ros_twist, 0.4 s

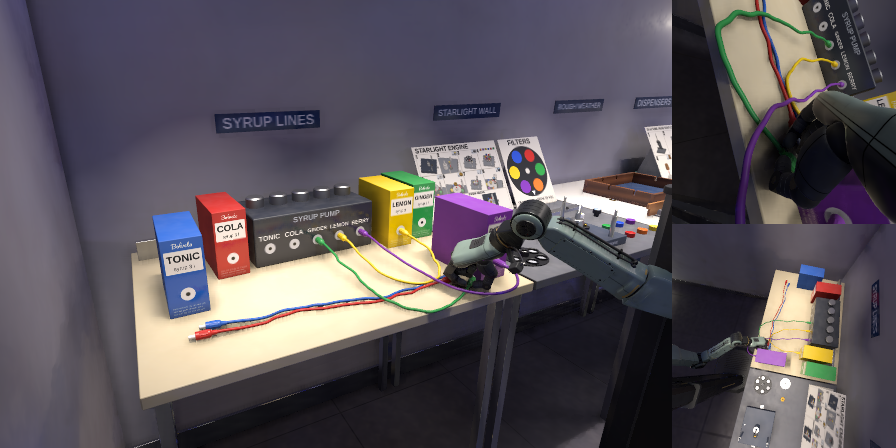R 231 -377 853, -32 -19 -93, 53 -85 -1, 4, tips 23 39 127, 24 73 129, 8 52 88, -13 48 79. Base. Camera 1008 295 1364, -46 -82 -33, -87 49 -1

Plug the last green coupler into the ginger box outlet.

twist: {linear: {x: 0.000, y: 0.000, z: -0.018}, angular: {x: 0.00, y: 0.00, z: 0.00}}
gripper: {position: 0.005}
thumb: {thumb_x: 0.000, thumb_y: 0.011, thumb_z: -0.002}
index: {index_x: 0.002, index_y: -0.009, index_z: -0.002}
middle: {middle_x: 0.000, middle_y: -0.001, middle_z: -0.003}
ring: {ring_x: 0.000, ring_y: 0.000, ring_z: 0.000}
cmd_vel: {linear: {x: 0.000, y: 0.000}, angular: {z: 0.000}}
